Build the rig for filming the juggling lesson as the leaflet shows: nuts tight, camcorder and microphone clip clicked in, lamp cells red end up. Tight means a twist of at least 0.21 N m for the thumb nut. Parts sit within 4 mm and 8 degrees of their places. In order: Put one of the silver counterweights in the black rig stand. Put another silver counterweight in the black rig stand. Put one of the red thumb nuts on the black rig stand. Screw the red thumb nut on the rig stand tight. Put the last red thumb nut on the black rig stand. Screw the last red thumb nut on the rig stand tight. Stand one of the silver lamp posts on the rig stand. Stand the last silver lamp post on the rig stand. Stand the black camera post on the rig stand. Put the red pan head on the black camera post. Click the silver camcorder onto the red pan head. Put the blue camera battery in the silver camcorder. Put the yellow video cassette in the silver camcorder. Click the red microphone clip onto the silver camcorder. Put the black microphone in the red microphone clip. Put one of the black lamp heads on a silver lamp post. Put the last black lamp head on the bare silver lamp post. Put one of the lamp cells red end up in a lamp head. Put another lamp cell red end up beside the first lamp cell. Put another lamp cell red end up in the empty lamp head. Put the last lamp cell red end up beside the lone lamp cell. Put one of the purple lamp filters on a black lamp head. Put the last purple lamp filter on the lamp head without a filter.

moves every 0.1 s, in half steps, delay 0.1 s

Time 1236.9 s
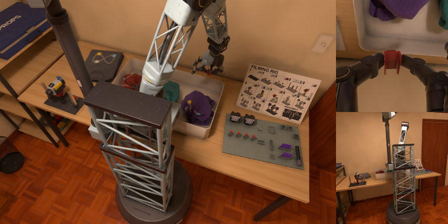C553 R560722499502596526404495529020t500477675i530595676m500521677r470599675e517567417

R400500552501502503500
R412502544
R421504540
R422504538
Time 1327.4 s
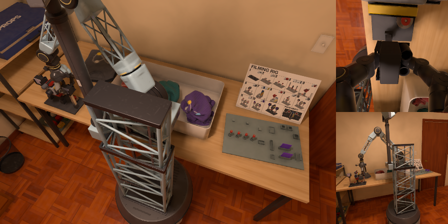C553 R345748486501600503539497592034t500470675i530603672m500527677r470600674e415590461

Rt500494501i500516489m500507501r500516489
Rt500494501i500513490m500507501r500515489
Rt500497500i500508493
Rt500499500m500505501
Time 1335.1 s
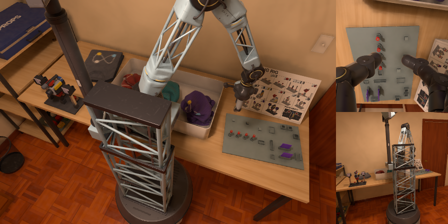C553 R596734438501600506531494595033t500471676i530617663m500527678r470623658e527571422

R511624459i500505496
R501618494i500505496
R499608506
R499592506
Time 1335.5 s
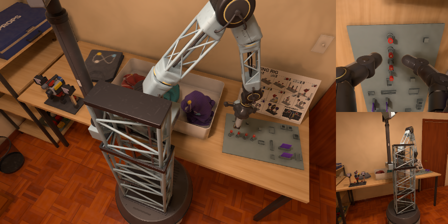C553 R598758429500600506531495595033t500471676i530623658m500527678r470623658e548582419

R497578505i500502498
R497556505
R498536504
R498518504
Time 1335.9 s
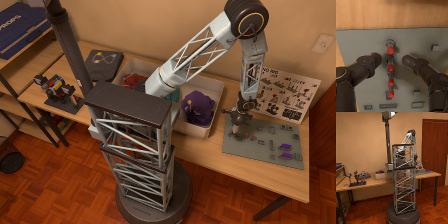C553 R598773430500600505531495595033t500471676i530623659m500527678r470623658e562593420

R499506502
hold
hold
R497504501t500502500i500502498m500499500
R496510500t500501500m500500501
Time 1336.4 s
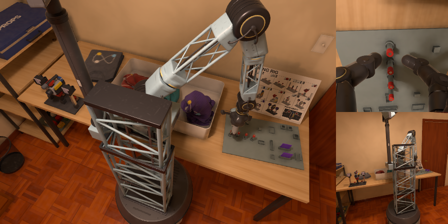C553 R598774430501600505531495595033t500471676i530623659m500527678r470623658e564595420

R496518500t500504499i500501499m500494499r500500499
R496522500t500501500i500502498m500499500r500501498
R497520501m500499500
R497514501t500505499i500501499m500492498r500503498
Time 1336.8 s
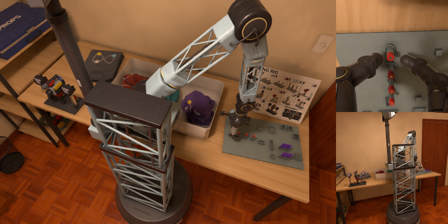C553 R597778430501600505531495595028t500473676i530622660m500524678r470620661e566597420

R497510501501498498500t500501500i500503497m500499500r500505495
R497508501t500503499i500503497m500496499r500504496
Rt500499500i500505496m500503501r500503497
R500502500t500499501
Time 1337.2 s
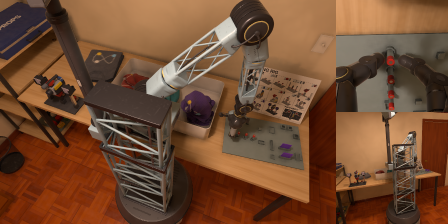C553 R597780430501600506530494595023t500475675i530621661m500521677r470623658e568599419

Rt500499501
Ri500501499
Rt500501500m500499500
R502500501t500502499i500499501m500497499
R503502499t500506498i500496503m500491497r500496504
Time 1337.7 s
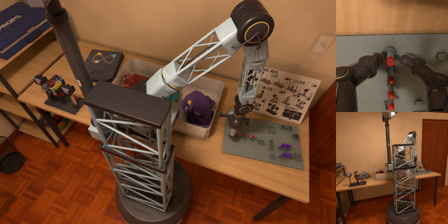C553 R597781430502600506530494595025t500474676i530625657m500523678r470624657e569599419

R503504499t500501500i500499500m500499500r500501500
R503504499t500504499i500498502m500495499r500497502
Rt500499501i500503498m500504502r500501499
Rr500503497
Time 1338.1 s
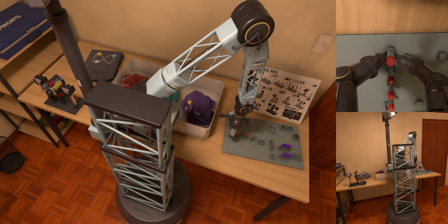C553 R597781430502600506530494595018t500477675i530623658m500518677r470622659e569600419

Rr500503497
R500500500r500505496
Rt500501500m500499500r500504497
Rt500505500m500495500
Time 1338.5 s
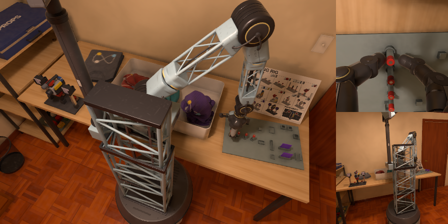C553 R598781430502600506530494595021t500477676i530625657m500521678r470621661e569600419

hold
Rt500505500m500495500
Rt500505500m500495500
Rt500502500m500499500
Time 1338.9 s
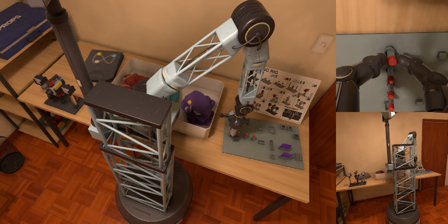C553 R598781430502600506530494595013t500481676i530625657m500517678r470624657e569600419

Rt500502499i500499501m500495498r500499501
Rt500505498i500496504m500490496r500494505
Rt500508496i500491507m500487494r500493506
Ri500491507m500488495r500492506
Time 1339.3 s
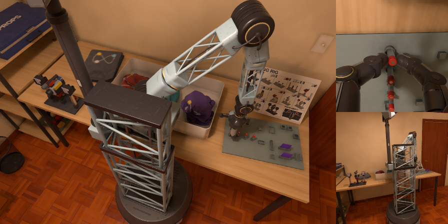C553 R598781430502600506530494595010t500482676i530624658m500515678r470623659e569600419

Rt500509497i500492506m500487495r500492506
Ri500492505r500492506
Rt500508497i500492505r500492505
Ri500492505r500492505
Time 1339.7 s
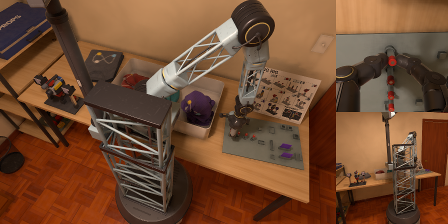C553 R598781430502600506530494595009t500483675i530612667m500515678r470613666e569600419

Ri500492505r500492505
Ri500492505r500492505
Ri500492504r500492504
hold
